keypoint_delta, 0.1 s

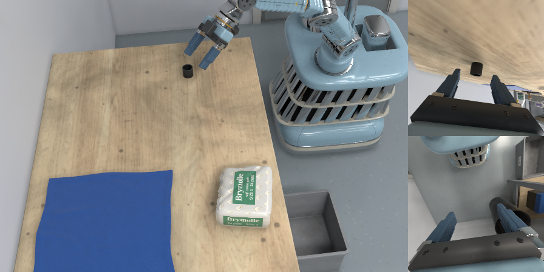R 67 1072 1731, 0 100 0, 8 0 -100, 94. L -73 1022 1196, -63 64 -43, 57 0 -82, 70. Camera 1971, -4 76 65, 100 5 0

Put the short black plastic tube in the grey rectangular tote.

R500500500500500500500500500 L493506496
